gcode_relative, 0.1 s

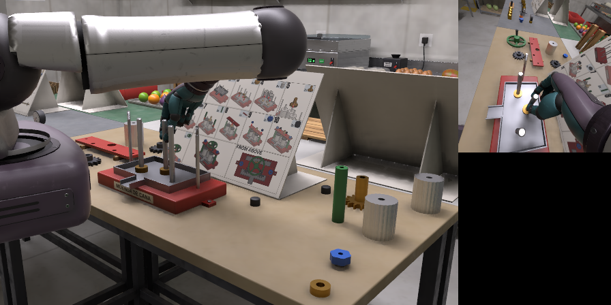R 451 348 126, -36 2 -93, 19 98 -6, 7, tips 14 31 125, 16 62 126, 6 43 74, -10 40 66, -21 39 59. Base. Camera -14 -616 391, 53 80 -28, 83 -55 1

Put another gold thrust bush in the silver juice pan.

G91 G1 X0.0 Y0.0 Z2.2 A0.0 B0.0 C0.0 S10.6
M100 (thumb) -0.4 -6.0 -0.7
M100 (index) -0.9 7.9 0.0
